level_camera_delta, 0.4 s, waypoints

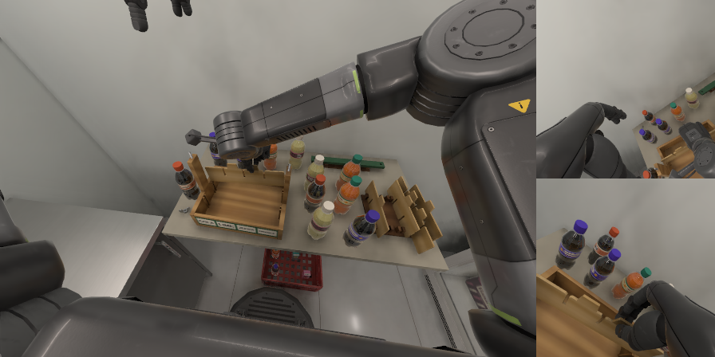R -47 393 372, 4 100 1, 18 -2 98, 0, tips 16 40 124, 24 53 126, 7 54 125, -10 43 56, -22 42 51. L -147 42 342, 0 100 0, -12 0 -99, 96, tips 15 12 123, 24 -105 124, 6 -106 125, -10 -40 66, -22 -39 60. Head 7 50. Camera 1483, 0 77 64, 100 0 0

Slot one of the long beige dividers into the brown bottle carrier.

R501506497505501503500t503515495i499491497m499494497r500500500l500500500 L500500500t500500500i500500500m500500500r500500500l501500501
